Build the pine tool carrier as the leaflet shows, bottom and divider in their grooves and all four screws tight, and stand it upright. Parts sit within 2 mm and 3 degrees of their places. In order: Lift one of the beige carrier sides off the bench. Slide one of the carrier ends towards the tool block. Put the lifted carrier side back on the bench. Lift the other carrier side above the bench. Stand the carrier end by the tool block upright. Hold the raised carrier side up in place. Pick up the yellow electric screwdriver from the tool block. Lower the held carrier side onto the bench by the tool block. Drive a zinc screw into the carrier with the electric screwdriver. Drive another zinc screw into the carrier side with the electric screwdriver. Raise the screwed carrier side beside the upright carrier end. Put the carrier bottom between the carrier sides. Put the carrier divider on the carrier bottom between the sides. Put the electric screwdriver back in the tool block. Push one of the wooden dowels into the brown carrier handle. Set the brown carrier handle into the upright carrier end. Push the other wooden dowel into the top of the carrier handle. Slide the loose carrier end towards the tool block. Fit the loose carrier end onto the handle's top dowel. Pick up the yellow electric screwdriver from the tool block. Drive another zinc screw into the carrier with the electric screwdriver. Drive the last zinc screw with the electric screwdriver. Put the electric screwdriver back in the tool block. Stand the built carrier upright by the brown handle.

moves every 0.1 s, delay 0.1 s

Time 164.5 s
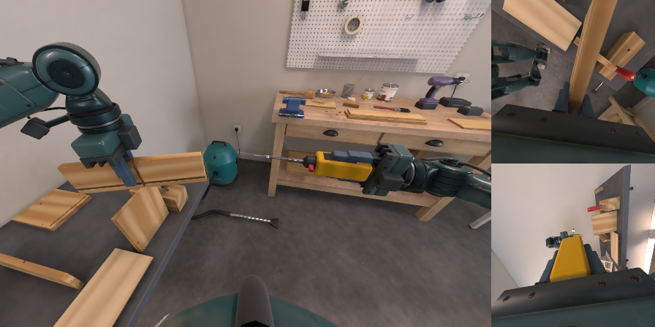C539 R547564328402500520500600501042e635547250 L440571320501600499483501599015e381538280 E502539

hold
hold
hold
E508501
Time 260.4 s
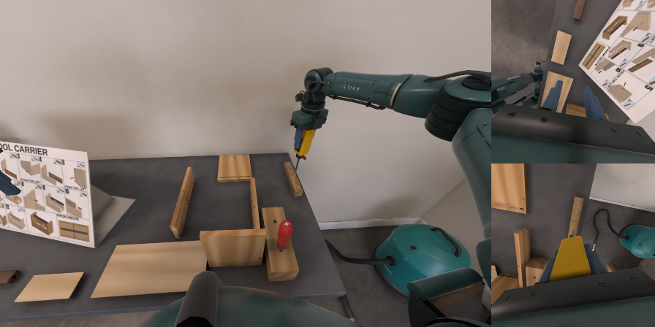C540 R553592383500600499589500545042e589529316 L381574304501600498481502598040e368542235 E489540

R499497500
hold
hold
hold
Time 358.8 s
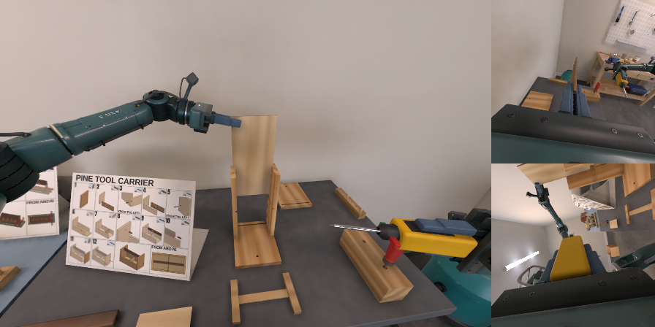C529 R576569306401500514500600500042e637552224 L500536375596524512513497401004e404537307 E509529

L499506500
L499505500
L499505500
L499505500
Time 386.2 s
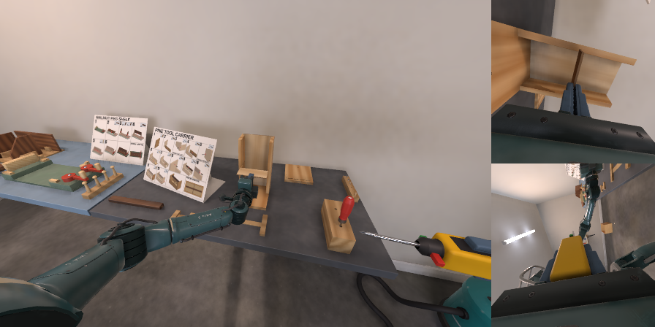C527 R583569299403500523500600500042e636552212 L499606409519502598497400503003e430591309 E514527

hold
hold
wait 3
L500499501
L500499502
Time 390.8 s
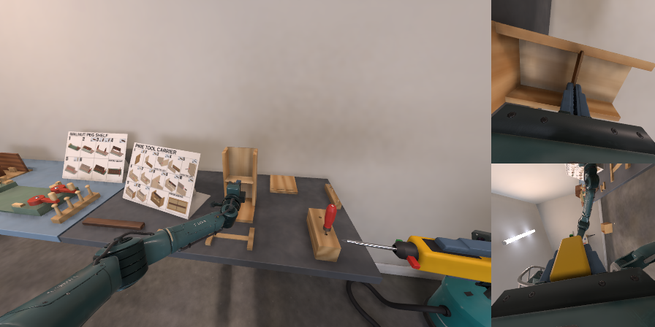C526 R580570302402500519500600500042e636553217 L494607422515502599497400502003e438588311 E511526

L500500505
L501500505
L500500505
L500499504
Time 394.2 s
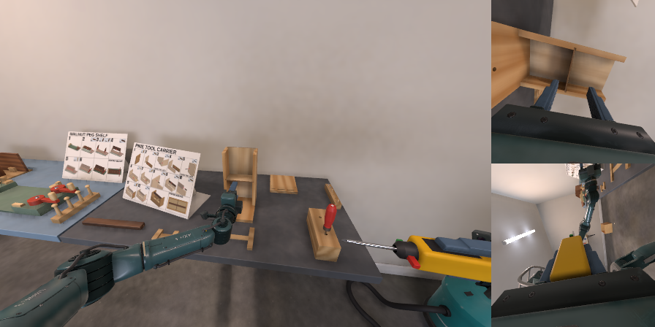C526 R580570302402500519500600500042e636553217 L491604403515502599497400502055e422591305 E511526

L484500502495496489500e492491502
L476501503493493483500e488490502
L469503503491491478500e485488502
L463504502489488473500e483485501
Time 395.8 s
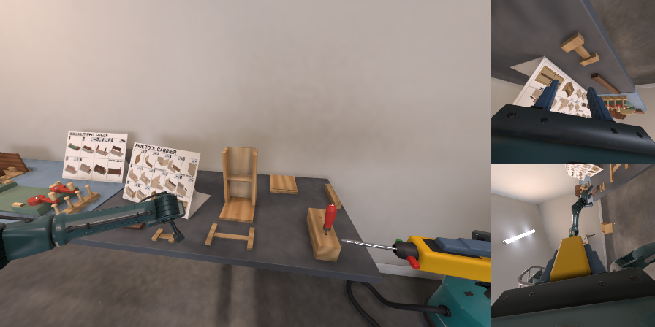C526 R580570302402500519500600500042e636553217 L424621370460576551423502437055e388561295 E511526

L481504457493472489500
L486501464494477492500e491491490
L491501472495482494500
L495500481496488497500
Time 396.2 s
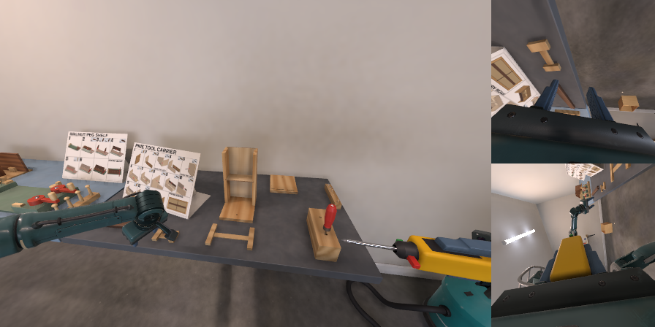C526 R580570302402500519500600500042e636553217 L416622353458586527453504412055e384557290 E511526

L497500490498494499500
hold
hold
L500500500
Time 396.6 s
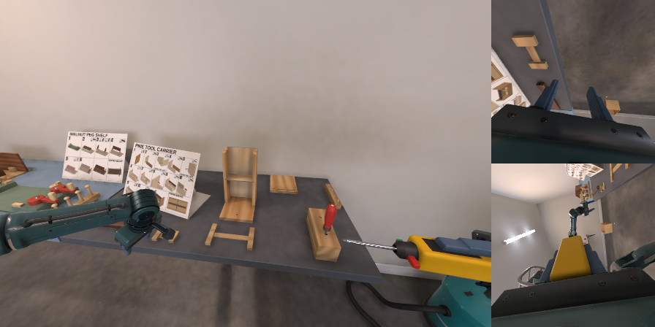C526 R580570302402500519500600500042e636553217 L415622349457588521461503408055e383557289 E511526

hold
R500498500 L500499500
R500492500e500492500 L500493500e500490501
R500484500e500484500 L500484500e500481501
R500477499e500479499 L500478500e500478500
R500475499e500479499 L500476500e500479500
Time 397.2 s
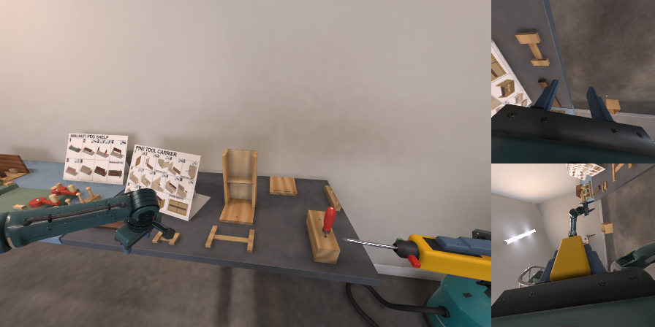C526 R580569302402500519500600500042e636552217 L415621349457588521460503408055e383556289 E511526

R499476500e500479500 L500477500e500480500
R499480500e500480501 L500481500e500480500
R500489500e500485501 L500490500e501484501
hold
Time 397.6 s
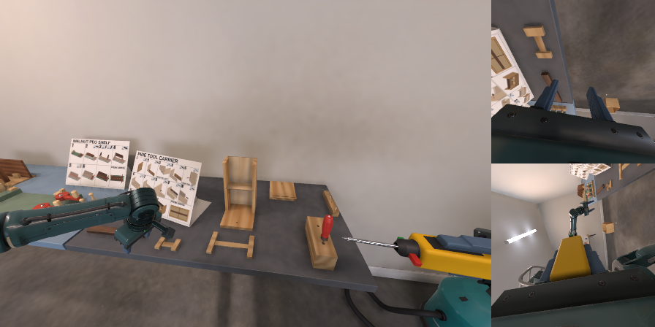C526 R580569302402500519500600500042e636552217 L415622349457588521460503408055e383556289 E511526

L500500500
hold
hold
hold
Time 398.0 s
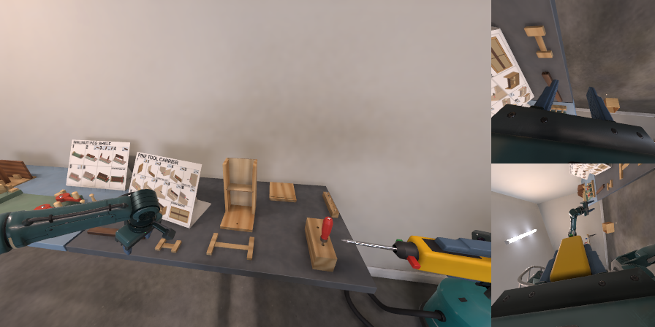C526 R580570302402500519500600500042e636553217 L415622349457588521460503408055e384556289 E511526

B503499502
B512498508
B524496515
B536494522
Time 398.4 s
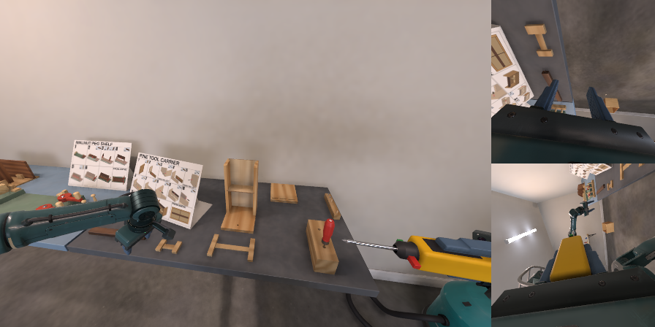C526 R580569302402500519500600500042e637553217 L415622349457588522460503408055e384556290 E511526

B546492529
B554491534
B560490538
B564490540
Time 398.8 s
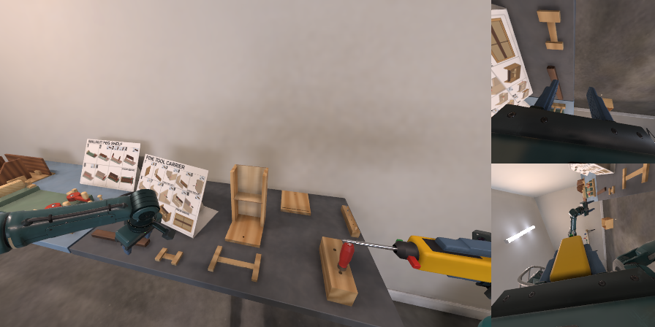C526 R580569302402500519500600500042e636553217 L415622349457588521460503408055e383556290 E511526

B565490541
B564490541
B560491539
B554491535
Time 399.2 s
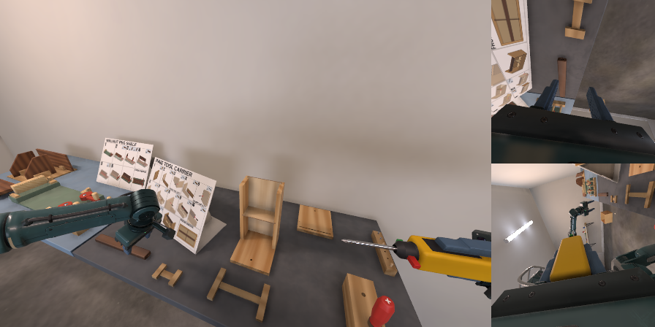C526 R580570302402500519500600500042e636553217 L415622349457588521460503408055e383556289 E511526

L499500499 B547492530
B538494524
B527496517
B514497509
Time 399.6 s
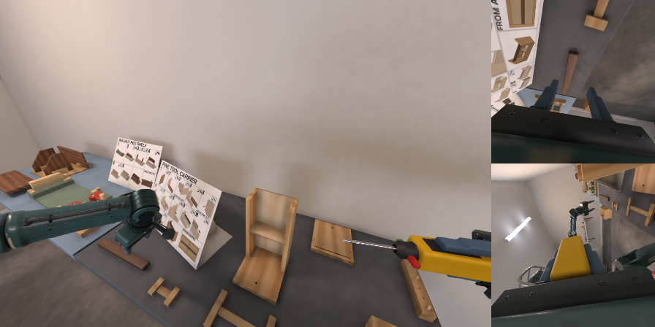C526 R580570302402500519500600499042e636552216 L415622349457588521460503408055e383556289 E511526

R499498498
hold
hold
hold
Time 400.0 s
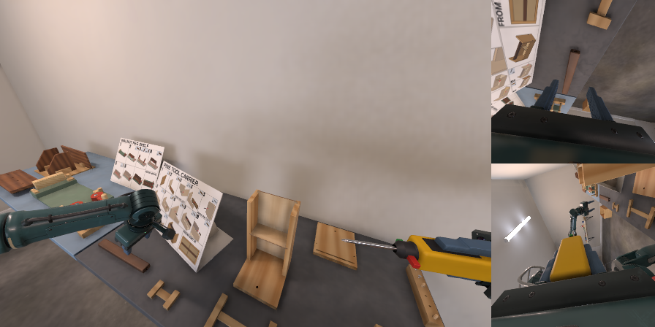C526 R580569302402500519500600500042e636553217 L415622349457588521460503408055e383556290 E511526

hold
hold
hold
E493503
E470514
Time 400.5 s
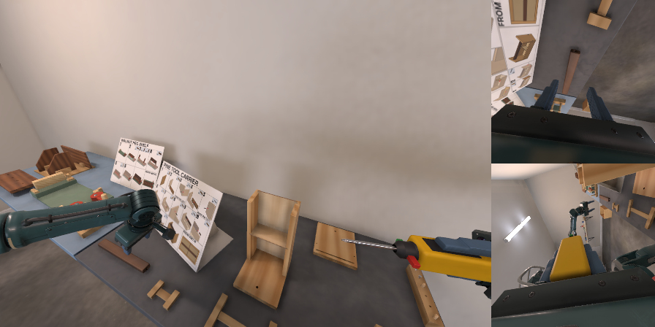C526 R580569303402500518500600500042e636552217 L415622348457588521461503408055e383556289 E511526

E439530
E412544
E403549
E416542
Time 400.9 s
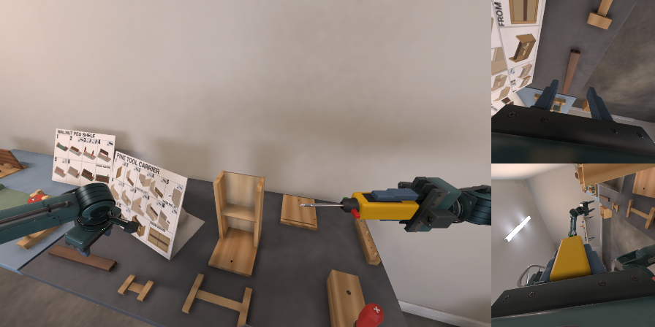C535 R554566323401500488500600500042e634549259 L383619317453588507491503400055e371553251 E494535

E446527
hold
hold
hold
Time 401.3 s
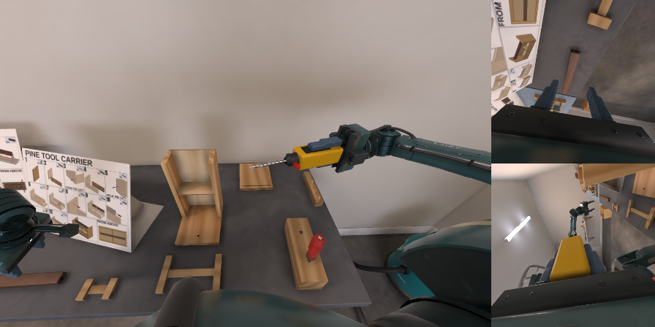C540 R536564332405500470500600500042e626547284 L368617294452588498509503400055e369551227 E483540

hold
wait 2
R500499500501499499500
R501502499502498499500
R501502498504497497500
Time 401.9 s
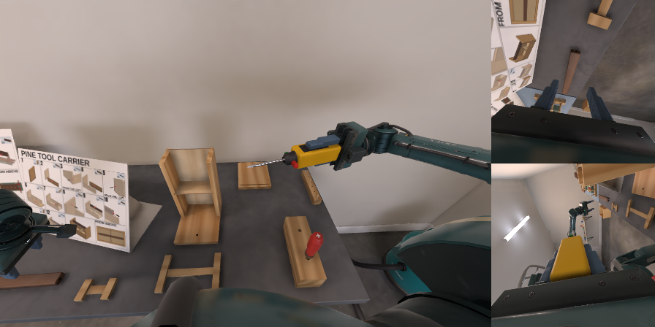C540 R535565332405502468501600501042e625548284 L368617294452588498509503400055e369551226 E483540

R501504497506496496500
R501504496509494494500
R501506496511492493500
R501507497511491492500
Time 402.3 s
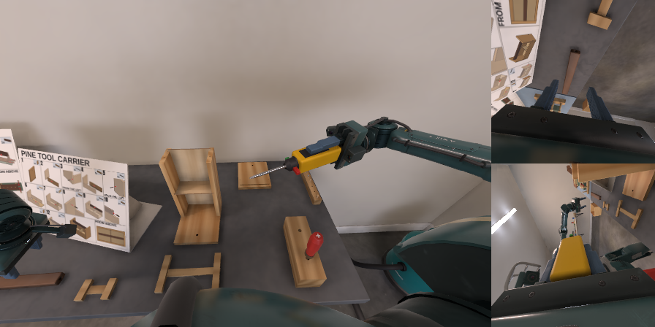C540 R536567330409514461509599514042e625548286 L368617294452588498509503400055e369551226 E483540

R502508496511491492500
R502507496512491492500
R502506496512491492500
R502506497512491492500
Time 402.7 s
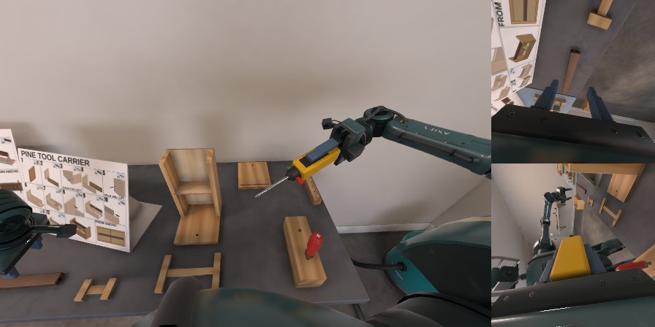C540 R537571329418533453518593533042e623549289 L368617294452588498509503400055e369551226 E483540

R502508497511491492500
R503508497511491492500
R503506497512491492500
R503506496512492492500
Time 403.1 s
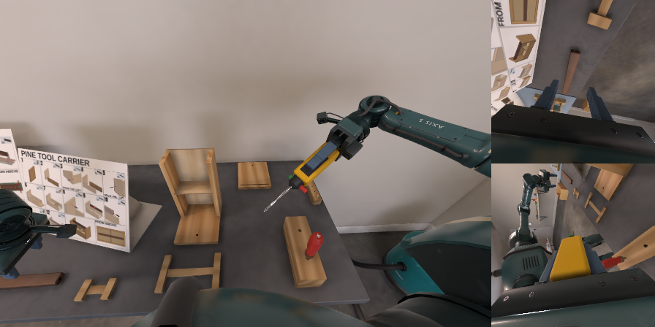C540 R538574328429551450523583551042e621550292 L368617294452588498509503400055e369551226 E483540

R503507496512492492500
R503507498511491492500
R503507499511491492500
R502506498512491492500
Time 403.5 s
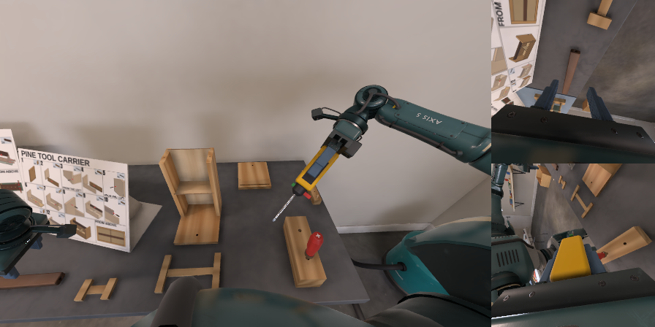C540 R540577327443567452525569568042e620550294 L368617294452588498509503400055e369551226 E483540

R503506498512491492500
R503507498512491492500
R504507499511491492500
R504507500511491492500
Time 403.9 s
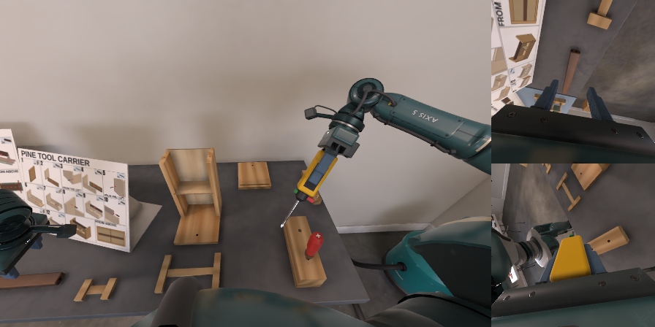C540 R541581326458581459522553582042e618549296 L368617294452588498509503400055e369551226 E483540

R504506499512491492500
R504505498512492492500
R503505498512492492500
R503505500511491492500
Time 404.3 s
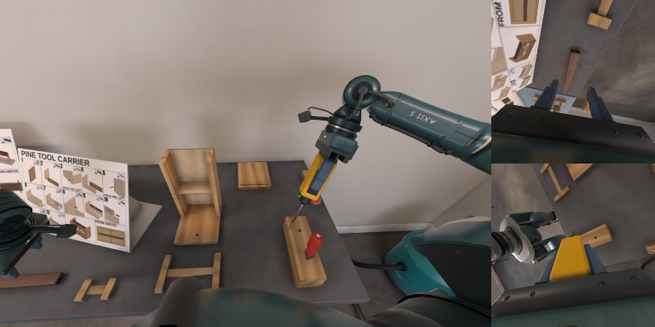C540 R543584326473592470517535592042e618549298 L368617294452588498509503400055e369551226 E483540

R503506500511491492500
R503505500511491492500
R502505499512491491500
R503505500511492492500
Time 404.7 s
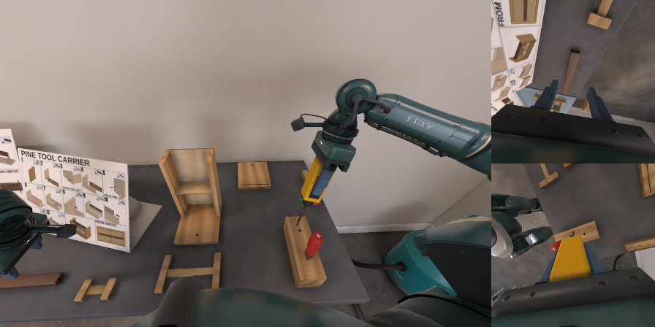C540 R544586326489598484507516598042e616549299 L368617294452588498509503400055e369551226 E483540

R502505499511492492500
R503507500509493494500
R501510499507494495500
R502514499504496497500
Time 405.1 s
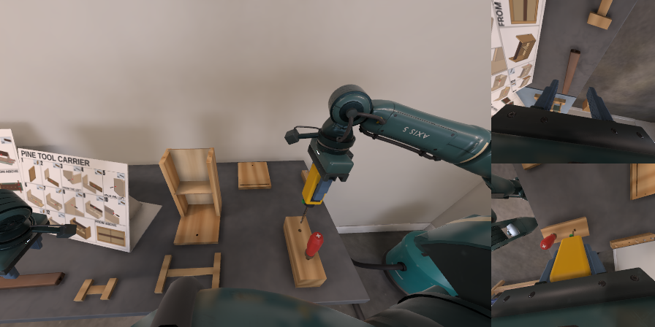C540 R545590326499600497497503600042e616550300 L368617294452588498509503400055e369551226 E483540

R501517498503498498500
R501516498
R500512498
R500508498
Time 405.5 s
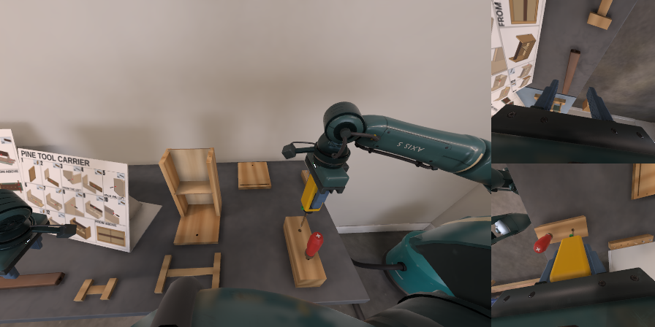C540 R545597325501600500495500600042e616551299 L368617294452588498509503400055e369551226 E483540

R500504499
R501501499
R501500500
hold
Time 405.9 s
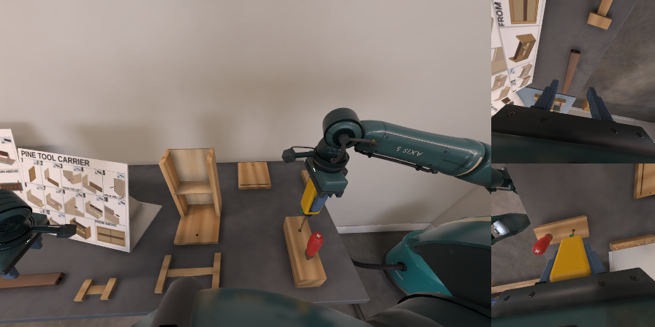C540 R546598325501600500495500600042e617551299 L368617294452588498509503400055e369551226 E483540

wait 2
R500500500
R500502501
R500504502e499498501
R499505501
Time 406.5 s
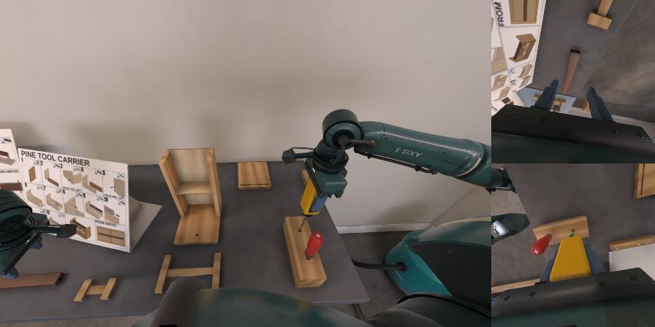C540 R546599325501600500495500600042e616551299 L368617294452588498509503400055e369551226 E483540

R499504500
R500505499
R500505499
R500505500
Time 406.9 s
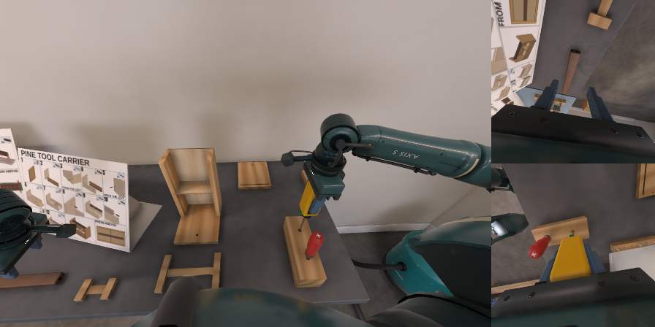C540 R545602325501600500495500600042e617552299 L368617294452588498509503400055e369551226 E483540

R500505500
R500505500
R500505500
R500504500
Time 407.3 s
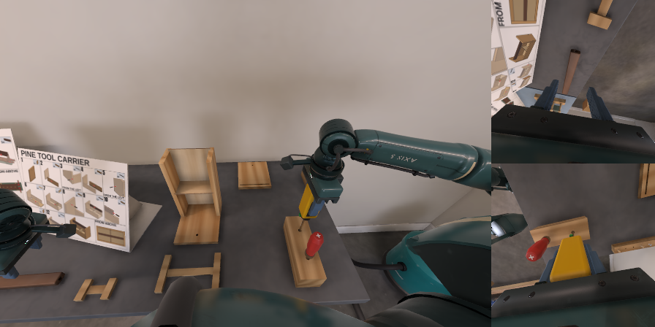C540 R545604325501600500495500600042e617552298 L368617294452588498509503400055e369551226 E483540

R499504500
R499505500
R500505500
R500505500
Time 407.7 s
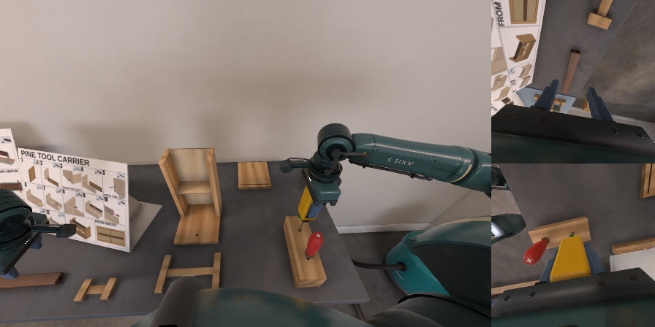C540 R545607325501600500495500600042e617553298 L368617294452588498509503400055e369551226 E483540

R500504500
R500504500
R500505500
R500505500
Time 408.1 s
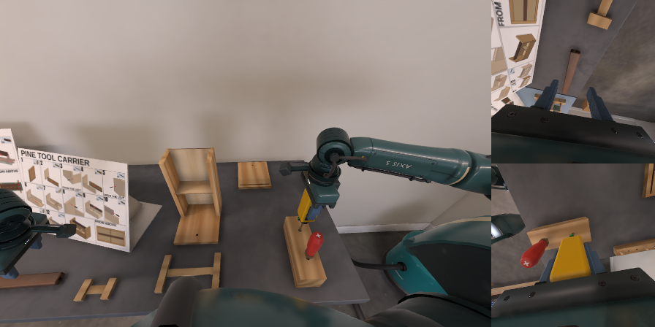C540 R545609325501600500495500600042e617554298 L368617294452588498509503400055e369551226 E483540

R499505500
R499505500
R500505500
R500505500
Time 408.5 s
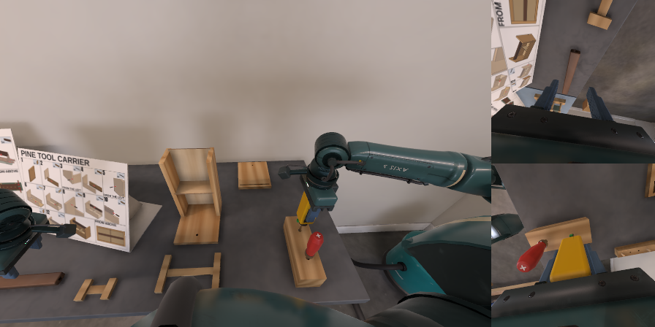C540 R545612325501600500495500600042e616554298 L368617294452588498509503400055e369551226 E483540

R500505500
R500505500
R500504500
R500504500
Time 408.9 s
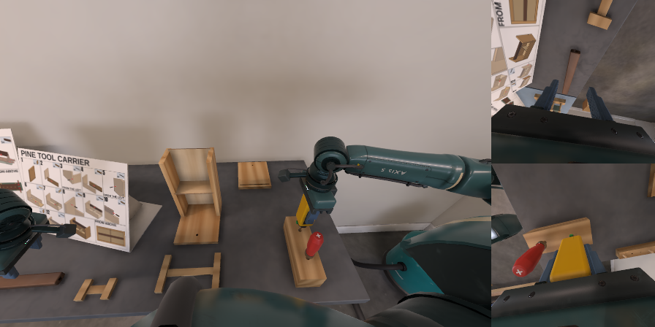C540 R545614325501600500495500600042e616555298 L368617294452588498509503400055e369551226 E483540

R500503500
R500502500
R500502500
R500502500
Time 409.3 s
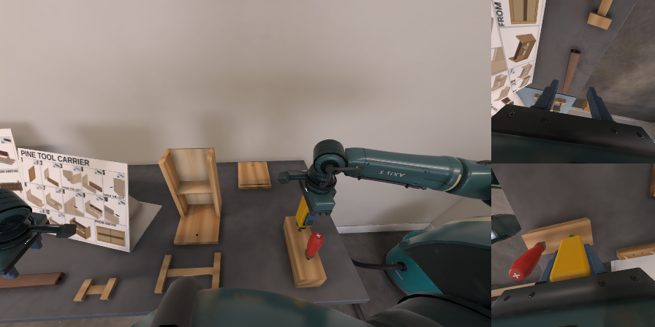C540 R545616325501600500495500600042e616556298 L368617294452588498509503400055e369551226 E483540

R500502500
R500502500
R500499500
hold
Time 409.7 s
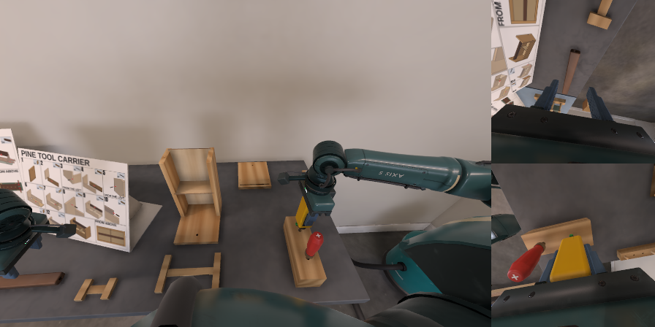C540 R545616325501600500495500600042e616556298 L368617294452588498509503400055e369551226 E483540

hold
hold
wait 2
R500499500500500500523
R499500499
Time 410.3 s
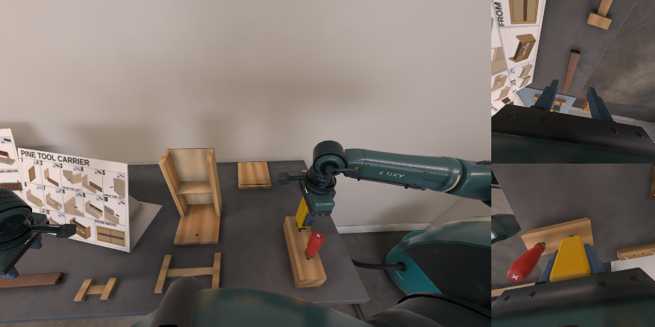C540 R545616325501600500495500600042e616556298 L368617294452588498509503400055e369551226 E483540

hold
hold
hold
hold
